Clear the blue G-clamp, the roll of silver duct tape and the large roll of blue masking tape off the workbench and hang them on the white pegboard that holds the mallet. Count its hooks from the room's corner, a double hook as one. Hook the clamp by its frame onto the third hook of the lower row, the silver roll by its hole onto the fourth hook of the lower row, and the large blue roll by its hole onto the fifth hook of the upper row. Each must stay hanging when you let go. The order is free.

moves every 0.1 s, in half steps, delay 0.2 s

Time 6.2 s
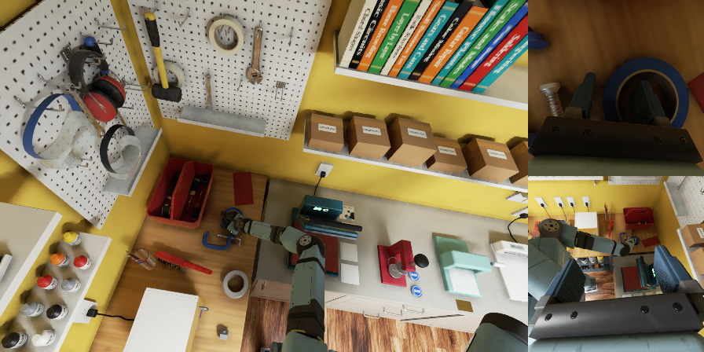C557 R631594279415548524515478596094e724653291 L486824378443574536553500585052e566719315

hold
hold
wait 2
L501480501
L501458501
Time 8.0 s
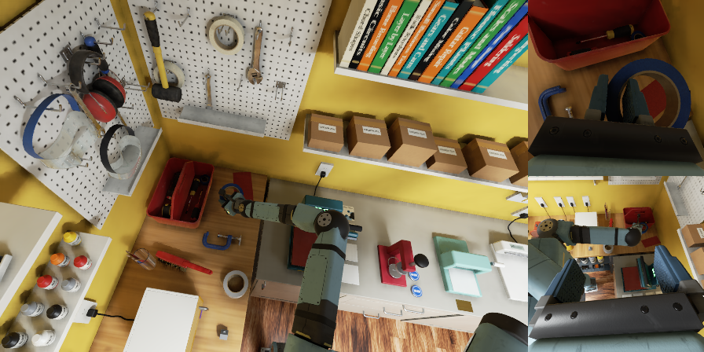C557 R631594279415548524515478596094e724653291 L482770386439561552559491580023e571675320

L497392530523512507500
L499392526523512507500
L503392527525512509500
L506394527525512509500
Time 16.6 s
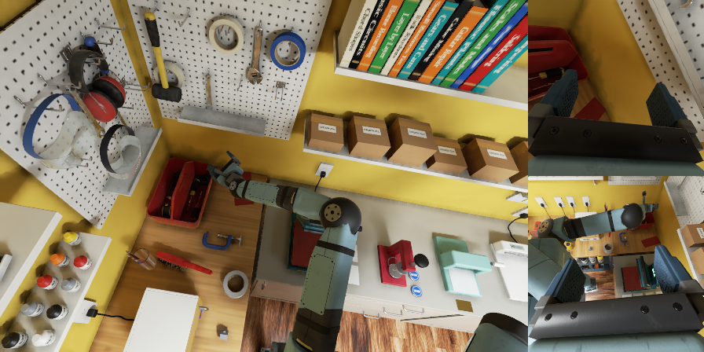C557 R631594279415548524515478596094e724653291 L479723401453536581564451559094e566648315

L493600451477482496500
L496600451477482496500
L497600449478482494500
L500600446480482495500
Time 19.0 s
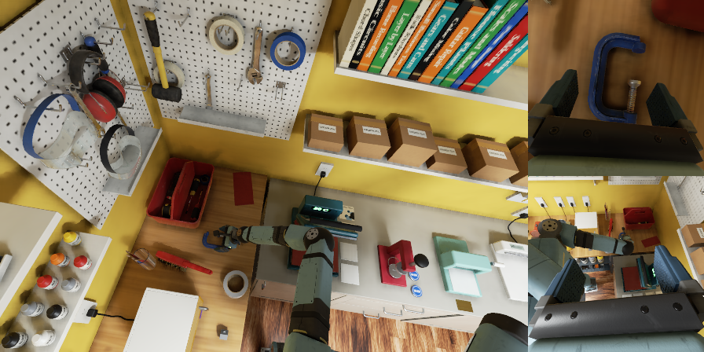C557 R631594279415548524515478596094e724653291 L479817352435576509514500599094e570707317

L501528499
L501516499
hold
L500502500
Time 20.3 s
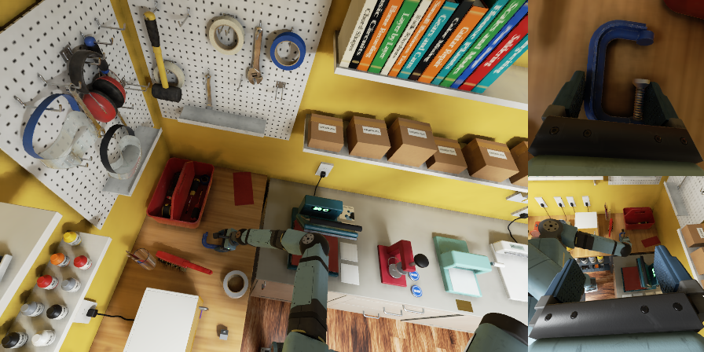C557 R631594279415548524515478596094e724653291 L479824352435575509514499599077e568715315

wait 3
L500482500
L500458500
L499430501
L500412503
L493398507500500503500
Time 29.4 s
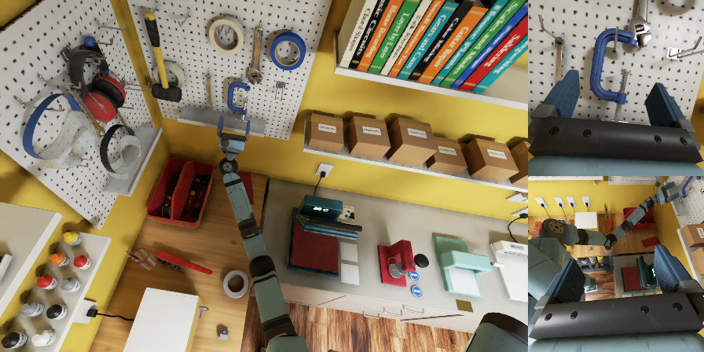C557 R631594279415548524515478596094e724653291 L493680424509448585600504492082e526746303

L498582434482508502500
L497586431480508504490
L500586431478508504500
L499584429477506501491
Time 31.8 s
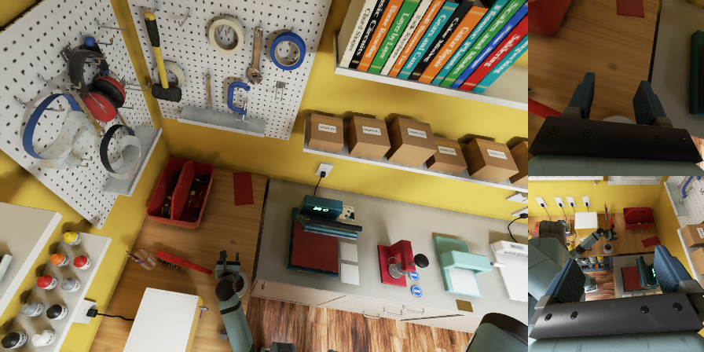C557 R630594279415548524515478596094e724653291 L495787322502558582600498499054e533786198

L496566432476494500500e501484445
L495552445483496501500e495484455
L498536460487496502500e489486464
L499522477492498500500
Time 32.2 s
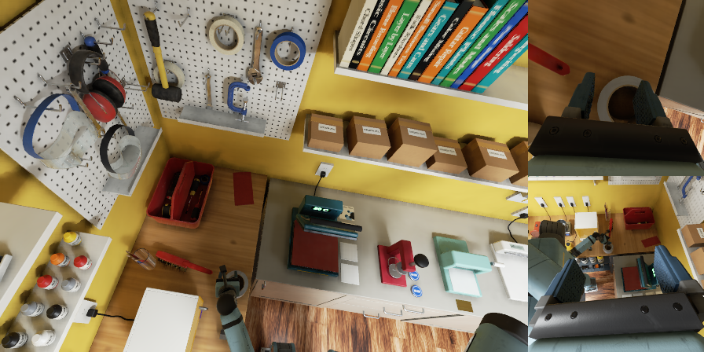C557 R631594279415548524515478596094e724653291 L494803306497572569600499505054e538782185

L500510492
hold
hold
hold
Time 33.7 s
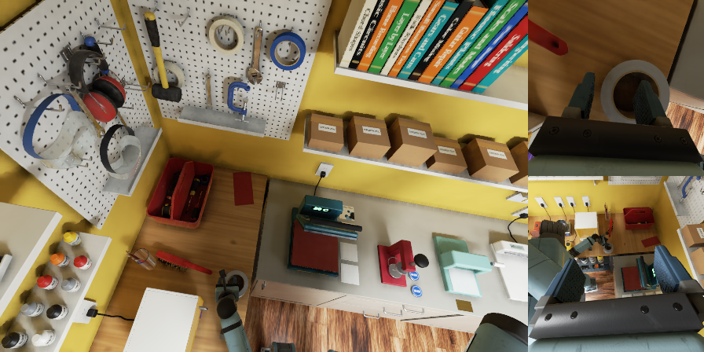C557 R631594279415548524515478596094e724653291 L494810303496575566600500507054e536781181

L500540500e500500500
L500532500e497500500
L499518499e499500499
hold
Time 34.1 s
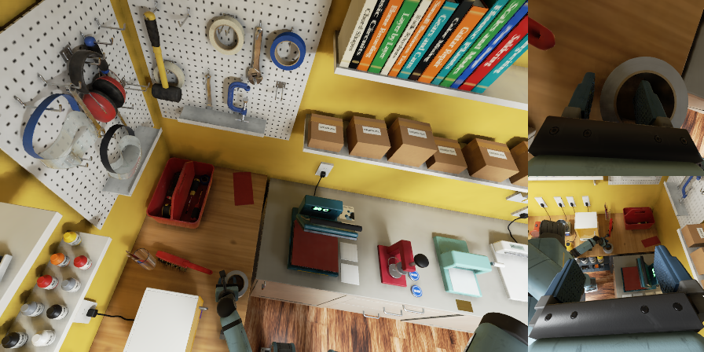C557 R631594279415548524515478596094e724653291 L493819304496575566600500506054e537781182

hold
hold
L500500500500498500460
L500500500500500500460
L500500500500500500460
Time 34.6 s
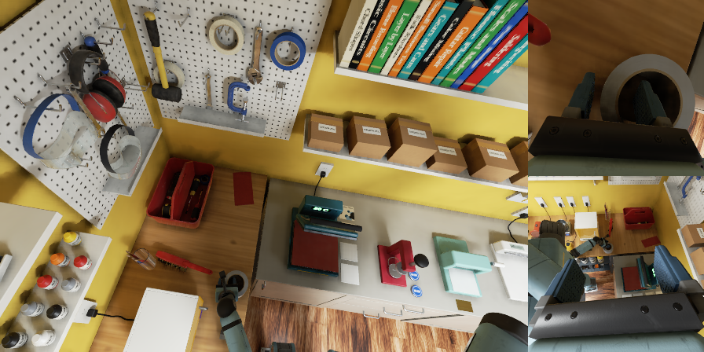C557 R631594279415548524515478596094e724653291 L493820304496575566600500507054e537781182

L500500500500500500472
hold
hold
hold
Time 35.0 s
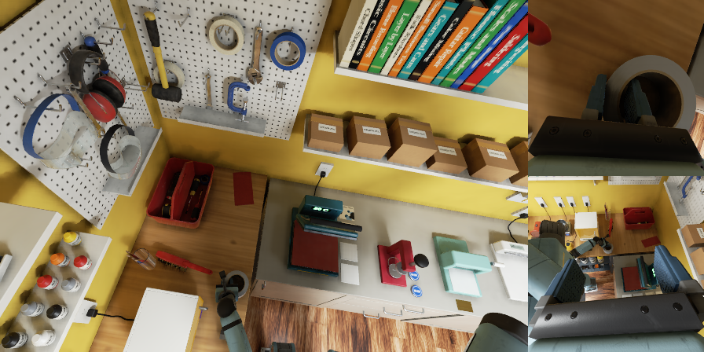C557 R631594279415548524515478596094e724653291 L493820304495575566600500507027e537781182

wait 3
L500480500
L500456500
L500434500e493498499
L501416501e503502508
L503402511504500498500
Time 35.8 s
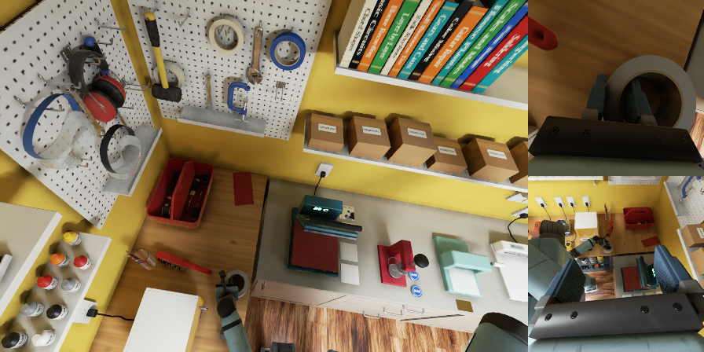C557 R630594279415548524515478596094e724653291 L493816304495575566600500507027e537781182

L503396524510502498500e506514535
L505396537517504496500e501516544
L508400548522506496500e505516555
L509404559528506496500e504516562
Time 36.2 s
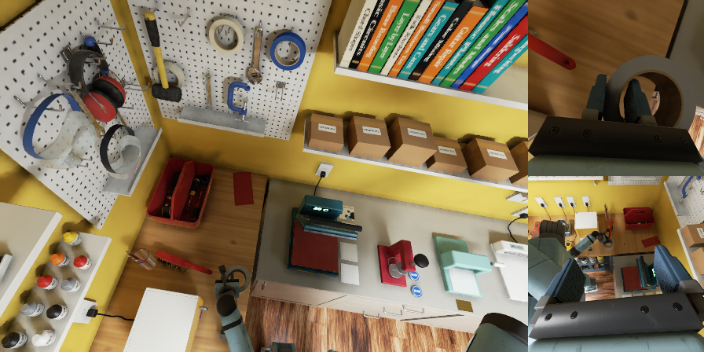C557 R631594279415548524515478596094e724653291 L494795306496573568600499506027e538783186

L511406566531506495500e510516573
L510410570532504494500e510514579
L511412574534504492500
L513414576534504492500
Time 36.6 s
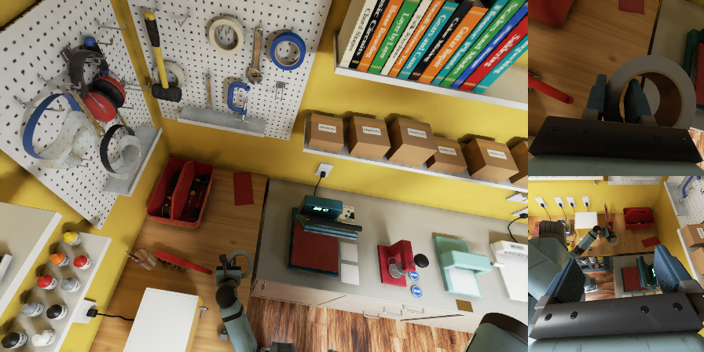C557 R630594279415548524515478596094e724653291 L496773319502558582600495501027e539786200

L513416576532504491500
L514416577532502491500
L514418577532500491500e503498581
L516420578531500490500
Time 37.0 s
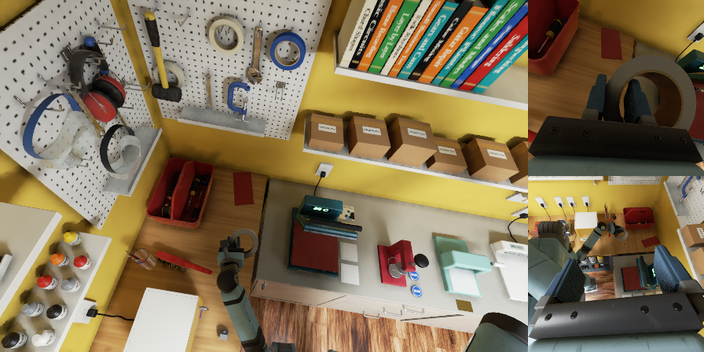C557 R631594279415548524515478596094e724653291 L499754335507536593599489496027e539788218

L516420578531500490500
L514420577531498490500
L514420577531498490500
L516420576528498490500
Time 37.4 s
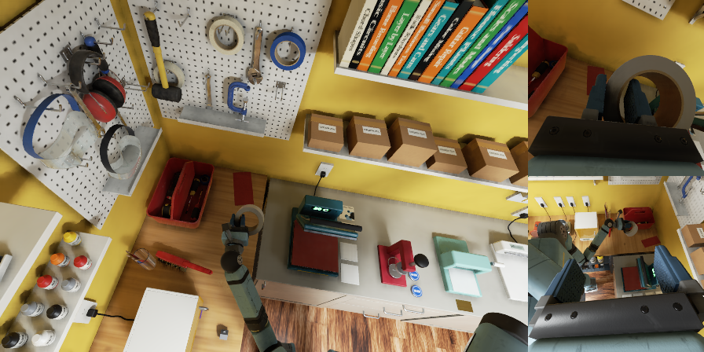C557 R631594279415548524515478596094e724653291 L502736353509512599598483493027e541787237

L516420576526496489500e516472581
L516420576526496489500
L514418574526496489500
L513418573525494487500
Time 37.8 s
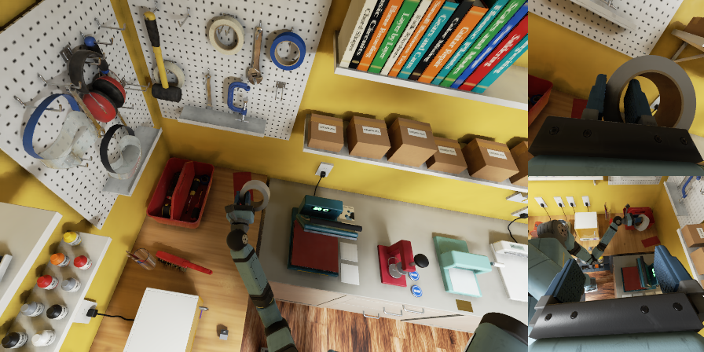C557 R631594279415548524515478596094e724653291 L505718370507490599597477490027e545782256

L513418573523492489500
L512418570521492489500
L512418570519494488500
L514416569520494486500e517444571
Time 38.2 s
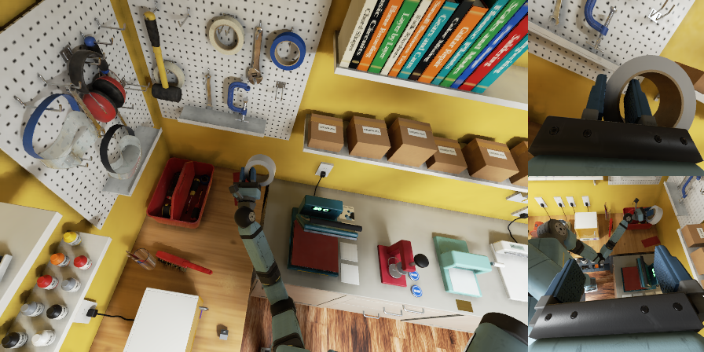C557 R631594279415548524515478596094e724653291 L508700387502471596595471489027e550772274

L512416567519492488500e517440568
L512416567518490486500e521432567
L514418566516490485500
L516426560513492488500
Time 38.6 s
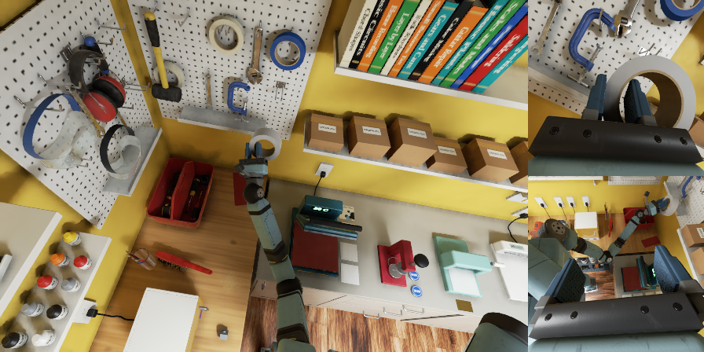C557 R631594279415548524515478596094e724653291 L511681403493457590592463489027e555760290

L516438549512494489500
L512454535508494491500
L508470524505496494500
L506486511
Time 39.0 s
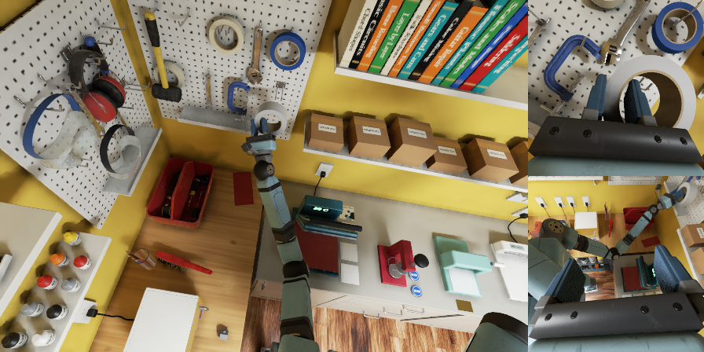C557 R631594279415548524515478596094e724653291 L514665416483449584589455491027e558745303

hold
L500500500
L500498500
L500498503
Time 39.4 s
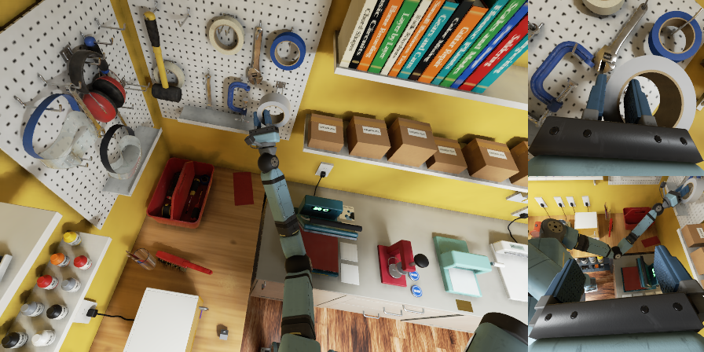C557 R631594279415548524515478596094e724653291 L515661419480447583588453491027e559741305

L501500517497502500500
L501500535494502500500
L503500551
L508498558
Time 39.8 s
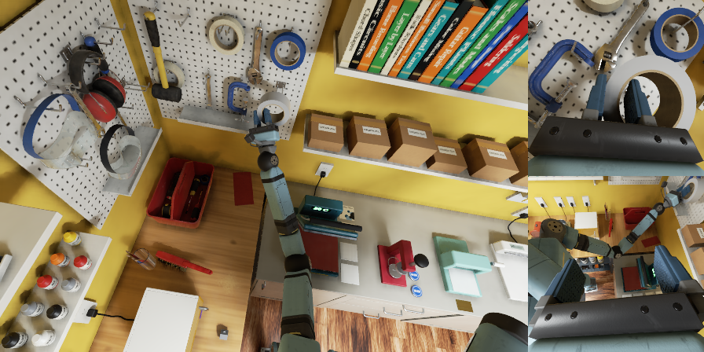C557 R631594279415548524515478596094e724653291 L515661422481448584588454491027e559740306

L508498560
L508498558
L507504549
L506508538
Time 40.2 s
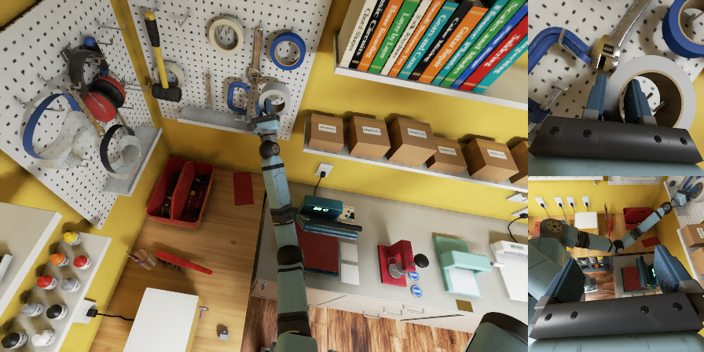C557 R631594279415548524515478596094e724653291 L517661435481449584588454492027e551734311

L507516522
L509522508
L510524501
L510524501
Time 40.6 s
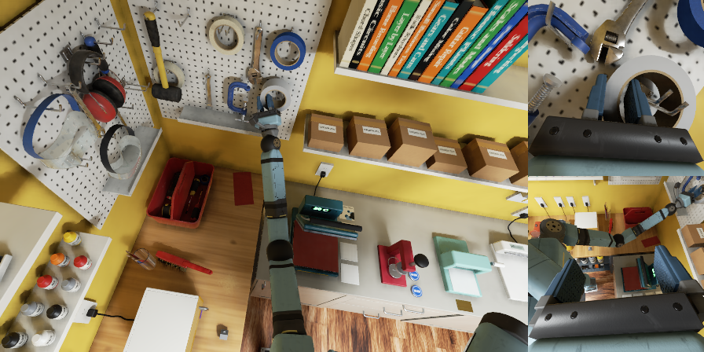C557 R630594279415548524515478596094e724653291 L518664442481449584588454492027e540730314

L510524501
L506522500
L503512500
hold
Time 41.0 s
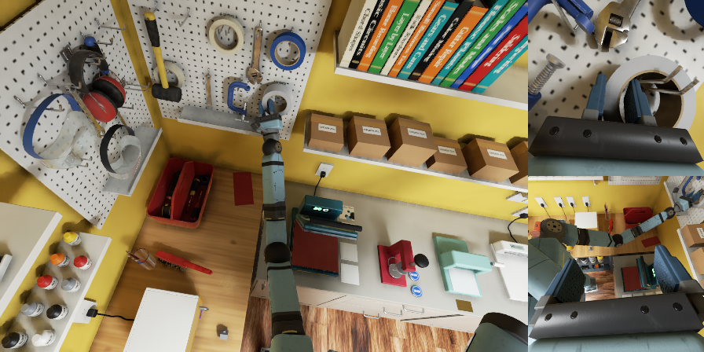C557 R631594279415548524515478596094e724653291 L520669442481449584588454492027e538733312

hold
hold
L499500501500500500500
hold
hold
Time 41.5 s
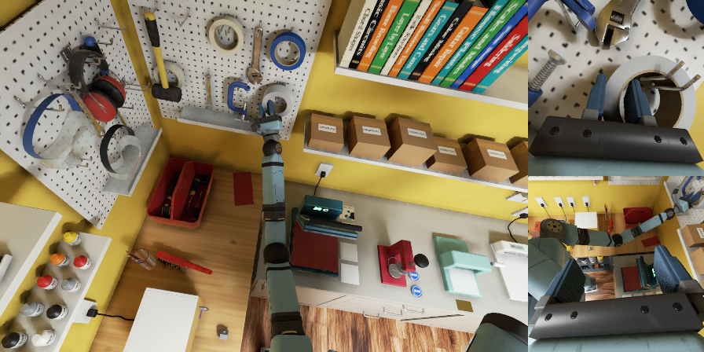C557 R631594279415548524515478596094e724653291 L521670442481449584588453492027e537734312

L500500500
L500500500500500500518
hold
hold
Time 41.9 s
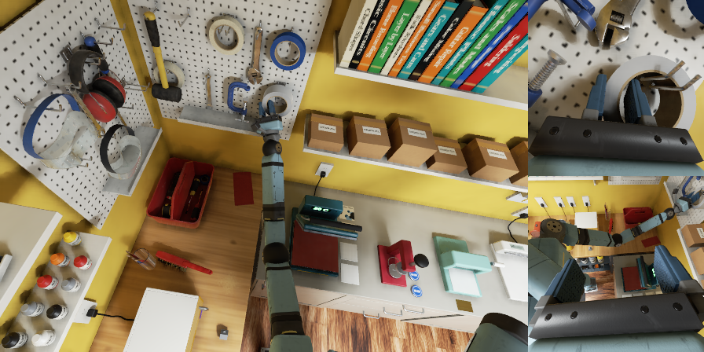C557 R631594279415548524515478596094e724653291 L521670442481449584588453491027e537734312

hold
L501500499
L499502483497500500500
L498504463
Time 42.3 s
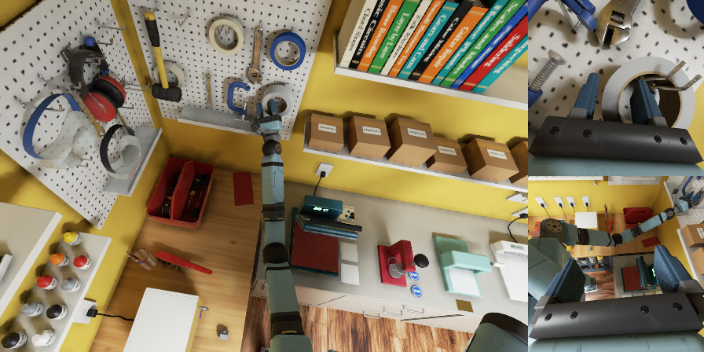C557 R631594279415548524515478596094e724653291 L521670442481449584588453491045e537734312

L495504439500500500500
L490504418501500499516
L487506403
L487508397500500500539e577542453
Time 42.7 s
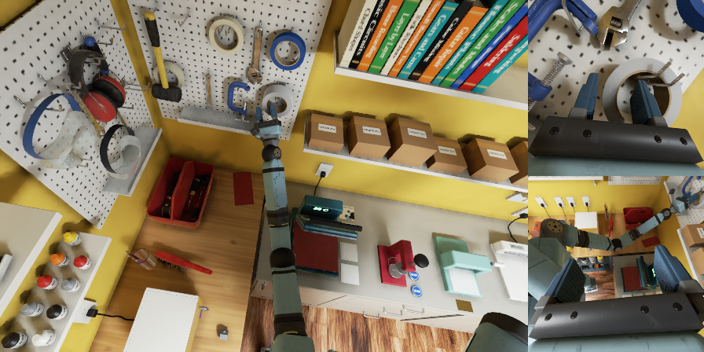C557 R631594279415548524515478597094e724653291 L520671434481450585588453492045e546740308

L488510406e556538456
L487508419501498501524
L489506437
L493504456501500499500
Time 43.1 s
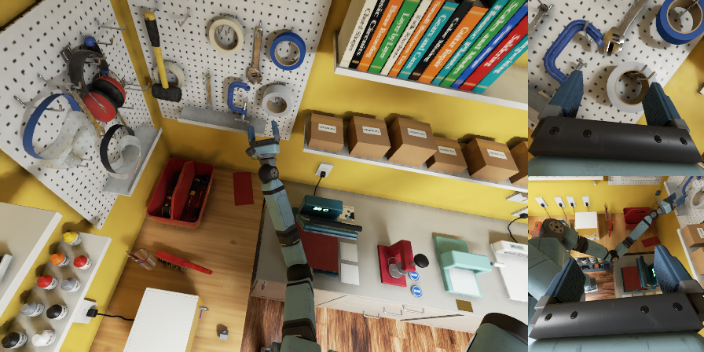C557 R631594279415548524515478596094e724653291 L517673413482450585588453491084e563749298

L499502477
hold
hold
hold
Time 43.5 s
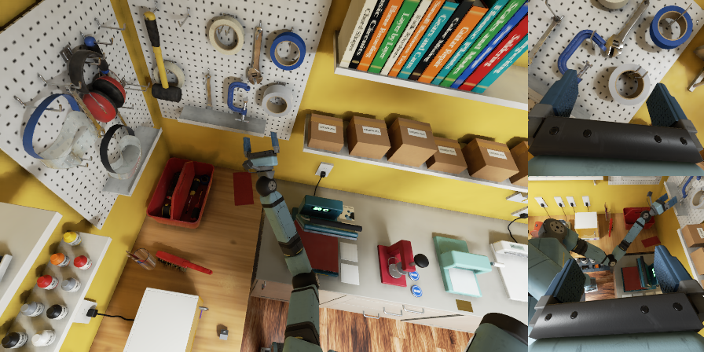C557 R631594279415548524515478596094e724653291 L515674402481450584588453492094e568753293

hold
hold
hold
hold
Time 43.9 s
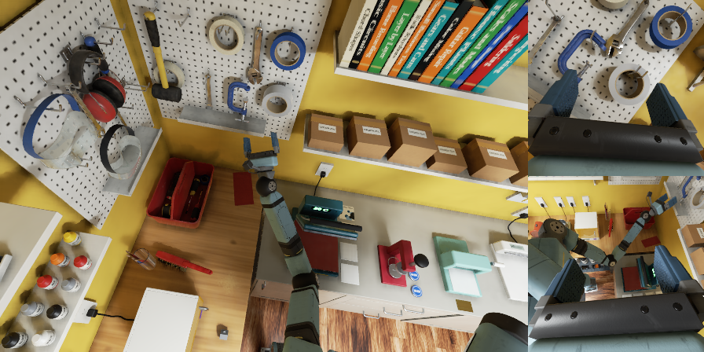C557 R631594279415548524515478596094e724653291 L515674402481450584588453492094e568753293

hold
hold
hold
hold
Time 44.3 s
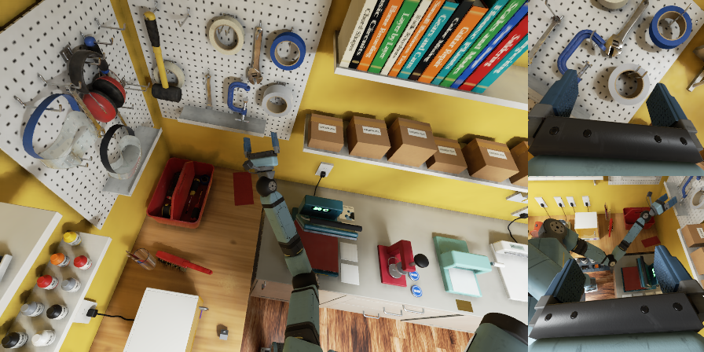C557 R631594279415548524515478596094e724653291 L515674402481450584588453492094e568753293

hold
hold
hold
hold
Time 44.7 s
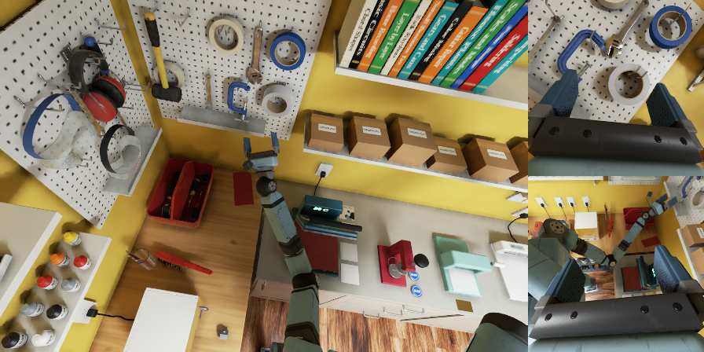C557 R631594279415548524515478596094e724653291 L515674402481450584588453492094e568753293

done
